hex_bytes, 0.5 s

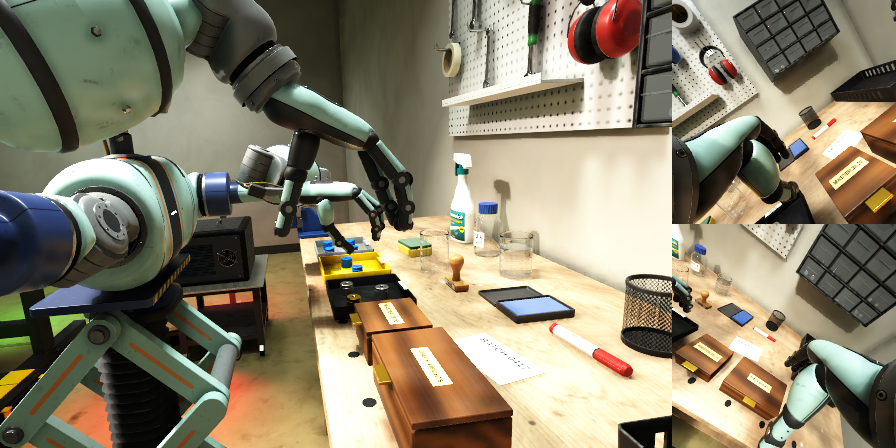R 0 79 404, 0 100 0, 99 0 13, 96, tips 15 -12 123, 21 106 124, 4 106 125, -13 107 122. L 35 169 680, 43 90 -3, -90 43 3, 36, tips 15 -21 124, 21 -71 125, 4 -73 125, -12 -72 122. Camera 327, -1 20 98, 100 6 0

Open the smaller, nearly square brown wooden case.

800800800800800800000800800800800800800800800800800800800BC3AD1ABEA9D8608F6A3080086081B8007B68148007FD80D800800800
